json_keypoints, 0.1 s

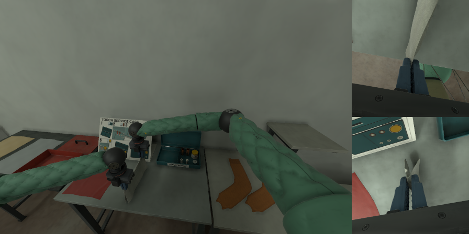R 706 198 118, 0 0 -100, -21 -98 0, 7. L 507 241 119, 0 0 -100, -20 -98 0, 3. Camera 155 1 718, 87 -4 -49, -5 -100 0
{"right": {"points": [706.7, 198.0, 238.0, 709.1, 211.0, 118.0, 703.6, 184.9, 118.0]}, "left": {"points": [506.9, 240.2, 239.3, 504.9, 229.8, 119.3, 509.4, 251.8, 119.4]}}

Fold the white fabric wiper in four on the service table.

{"right": {"points": [706.6, 198.5, 238.2, 708.8, 211.2, 118.2, 703.4, 185.7, 118.2]}, "left": {"points": [506.9, 239.9, 239.3, 505.1, 230.7, 119.3, 509.1, 250.2, 119.4]}}
